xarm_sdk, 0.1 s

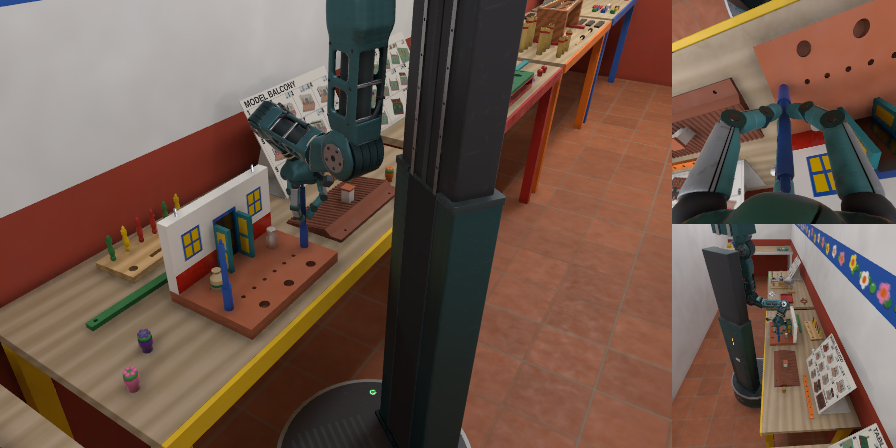R 103 -236 122, 1 0 -100, 98 -18 1, 8, tips 0 -12 152, 11 6 152, -11 6 152. Base. Camera 424 821 774, -30 -79 -53, -94 35 0
arm.set_servo_cartesian([103.2, -236.1, 121.8, 179.5, -0.1, 79.4])
arm.set_gripper_position(45)
arm.move_thumb(0.0, -12.0, 152.0)
arm.move_index(10.8, 6.2, 152.1)
arm.move_middle(-10.6, 6.1, 152.4)
base.move(0.0, 0.0, 0.0)

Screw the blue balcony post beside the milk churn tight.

arm.set_servo_cartesian([103.1, -236.1, 123.5, 179.5, 0.0, 79.4])
arm.set_gripper_position(37)
arm.move_thumb(0.0, -13.0, 152.0)
arm.move_index(11.8, 6.3, 152.1)
arm.move_middle(-11.6, 6.1, 152.4)
